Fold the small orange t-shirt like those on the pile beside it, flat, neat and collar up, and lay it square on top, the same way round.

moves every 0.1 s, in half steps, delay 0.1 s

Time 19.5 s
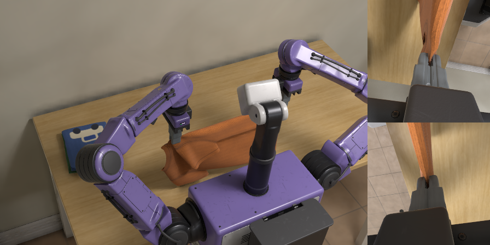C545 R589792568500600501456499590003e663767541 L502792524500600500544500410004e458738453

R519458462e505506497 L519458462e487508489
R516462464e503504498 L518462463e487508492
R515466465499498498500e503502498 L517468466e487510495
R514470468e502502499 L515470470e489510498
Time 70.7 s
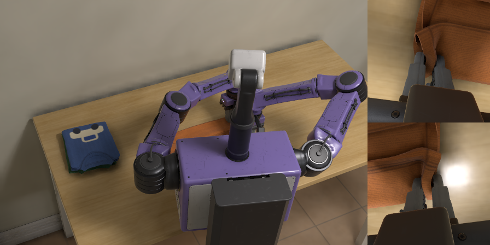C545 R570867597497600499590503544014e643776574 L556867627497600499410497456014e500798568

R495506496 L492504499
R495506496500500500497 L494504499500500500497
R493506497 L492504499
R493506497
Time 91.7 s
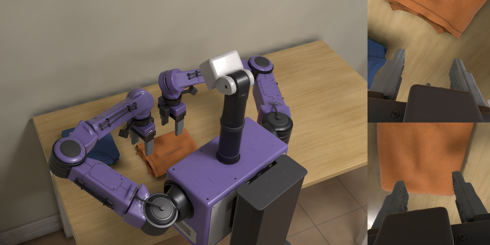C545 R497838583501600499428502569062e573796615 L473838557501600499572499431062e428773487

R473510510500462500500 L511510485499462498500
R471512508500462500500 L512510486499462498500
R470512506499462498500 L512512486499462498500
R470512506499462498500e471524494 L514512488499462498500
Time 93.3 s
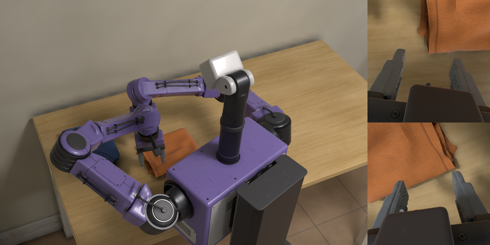C545 R475850585509600501403509477062e549811607 L482850552508600502597492522062e431766487

R480528492502474499500 L511526505500472497500e502508513
R485530493502478499500 L508528504500478497500
R488530494500480500500e488532484 L508530504502482499500
R491530494500484500500e492532486 L507532503502486499500
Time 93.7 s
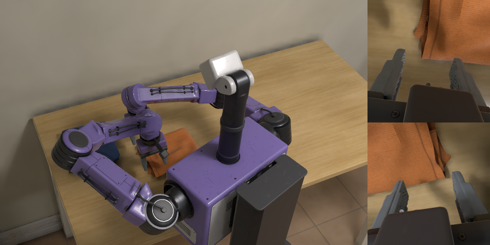C545 R471855583509600504408510461062e545815604 L484855553509600503591490539062e432767490

R493530497500488500500e495530486 L507530503502488499500
R496526498 L504526502
R499520498 L503520500500496500500
R500516500 L500518500
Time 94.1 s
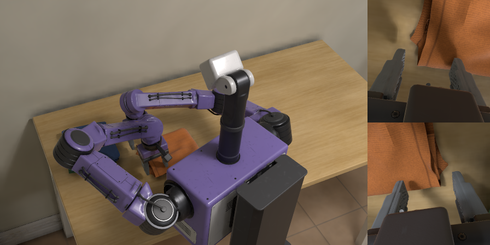C545 R470860583509599504412510454062e544820602 L485860553509599505588489546062e432769492

R500516500 L500516500
R500520500 L500518500
R500520500 L500520500
R500520500 L500520500
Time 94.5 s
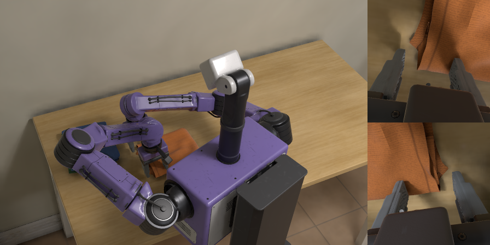C545 R470863583509599504412510454062e545822601 L485863553509599505588490547062e433770493

R500518500 L500518500
R500518500 L500516500
R500514500 L500514500
R500510500
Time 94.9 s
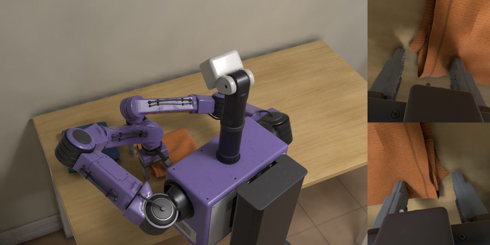C545 R470866583509599504412510454062e545824600 L485866553509599505588490547062e433771495

hold
hold
hold
R503504500500500500495 L503506500500500497495
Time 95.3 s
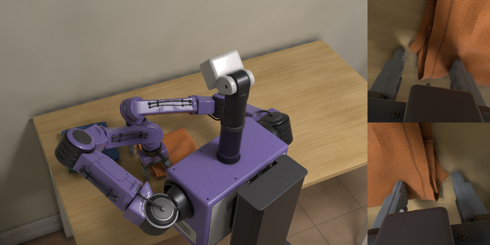C545 R470867583509599505412511454062e545824600 L485867553509599505588489547062e433771495

R504504502502500499489e502508499 L504506502502500496489e492514496
R507504503 L504506502502500496500
R505504504500500497494 L504506502500500497494
R508504504 L507504503500500497500
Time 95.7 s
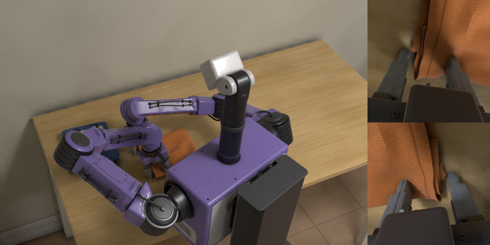C545 R470867583510599506412512454046e545825600 L486867554512599507587486546046e431773494

R506504505500500497495 L507506503500500497495
R506504505502500496500 L507504503501500494500
R506504505502500496495 L507506503501500494494
R508504504502500496500 L507506503501500494500
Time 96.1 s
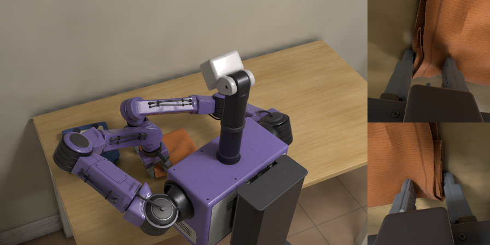C545 R471867584512599507413514454036e545824601 L487867554515599508587483546036e431774493

R508504504501500494494 L507506503502500496495
R508504504503500493500 L507504503501500494500
R506504505503500493495 L507506503503500493494
R506504505504500492500 L507506503503500490500
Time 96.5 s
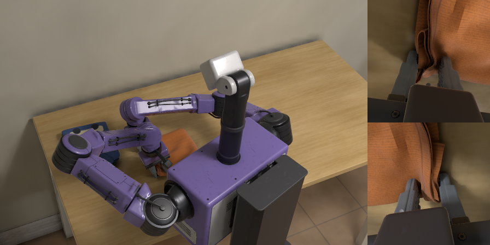C545 R473867584516598508413518454026e545822601 L489867555518598510586480546026e430775493

R508504504504500492494 L507506503505500489494
R508504504505500489500 L507504503505500489500
R506504505506500488494 L505506504503500490494
R506504505506500488500e487476499 L507504503503500493500
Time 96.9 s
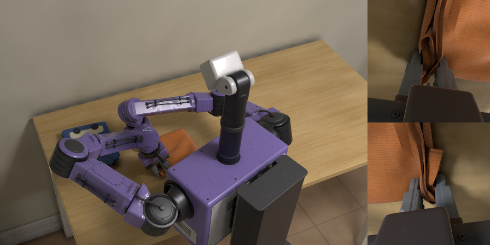C545 R474867585521597511414523454016e544820601 L490867555524596513585473545016e428777491

R506504505506500491494e488476501 L507506503500502497493
R509504506 L508504504
R508504504500500497500 L508506504
hold
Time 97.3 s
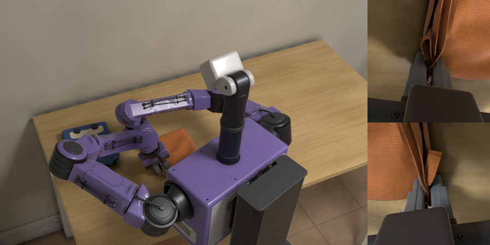C545 R475867585525596514415529455012e541816601 L490866556526596514585471544012e428778490

hold
R502504503 L503506500499500498496
R502504503500500500495
hold
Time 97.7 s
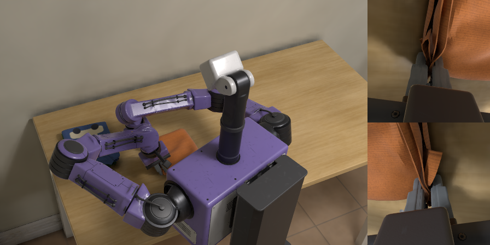C545 R475867585526596514416529455012e542816601 L491866556526596514585470544009e428778490

hold
L500508500498500501497
R500506503500500500495 L500508500498500501495
R500506503500500500495
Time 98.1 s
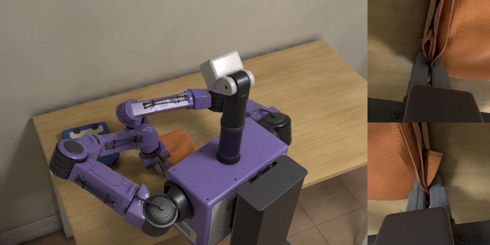C545 R475866585526596514416529455008e542815602 L491866556526596514585470544008e428778490

hold
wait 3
R500502503 L500502500
R500496503 L500498500
R500488503 L500492500
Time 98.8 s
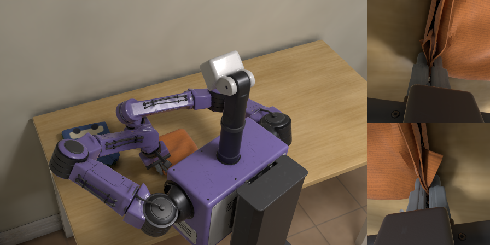C545 R475866585526596514416529455008e542815602 L491866556526596515585471544007e428777490

R500482500e499476506 L500484500e498498494
R500476500e497466507 L502476499
R500472500e497462507 L502472499
R500466500e496464505 L502466499
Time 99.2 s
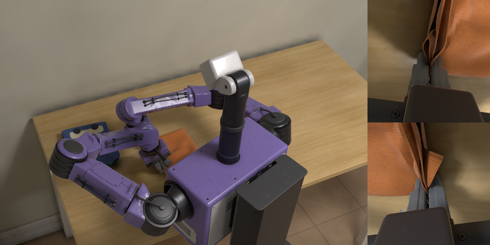C545 R475864586526596514416529455007e542812602 L491864556526596514585471545007e428777490

R503462500e499468506 L501464502
R507460503498500501500 L504460502498500501500
R508458504 L508460504497500502500
R512460506498500504500 L512460506498500504500
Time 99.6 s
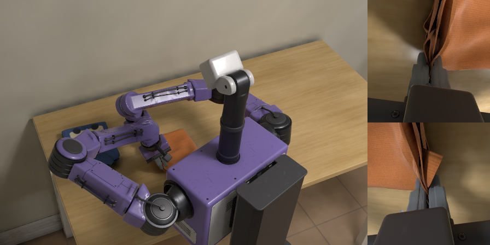C545 R476858586525596513416529455007e542806604 L491858556525596514585471545007e428774488

R512462506496500505500 L515462507496500505500
R512466506 L512464506
R511470505498500504500 L511470505498500504500
R507480503 L507480503
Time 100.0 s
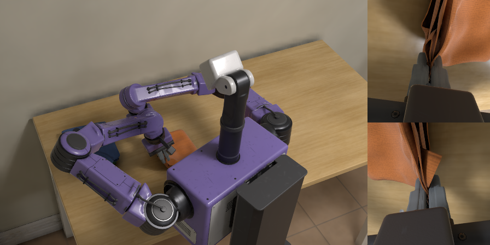C545 R478851587523597512415525454007e545802606 L493851557523597512585474545007e431769490

L503492500500500503500
L503498500
hold
hold
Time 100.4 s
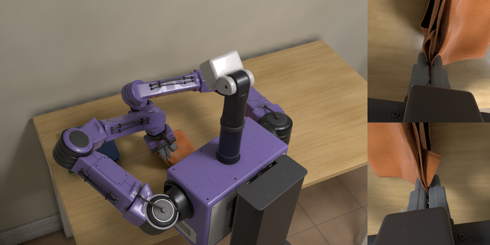C545 R479848587521597512414524454007e546800607 L494848558521597511586476545007e432767490

hold
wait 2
R505492504498500501500 L504492502e500504503
R511482505 L508484504498500501500
R515474507498500504500e520494511 L513476508498500504500
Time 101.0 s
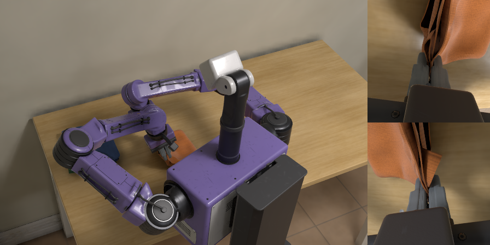C545 R479848587521597511414524454007e546800607 L495848558521597511586476546007e433767490

R516472508 L515472507
R516472508498502504500 L516470508498500504500
R516470508498502504500 L516470508498500504500
R515468507496500505500 L516468508496500505500
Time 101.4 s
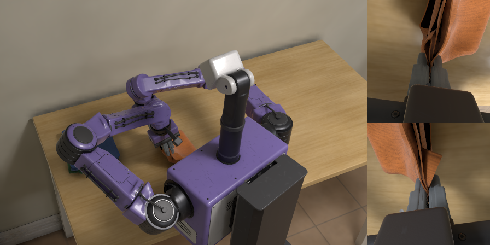C545 R482843589519598510414522454007e550798609 L497843559519598510586479546007e435764492

R515466507496500505500 L517466507496500505500
R515464507496500505500 L515464507497500507500
R515462507496500505500 L515462507497500507500e520480508
R512460506496500505500 L512460506497500507500e519482506
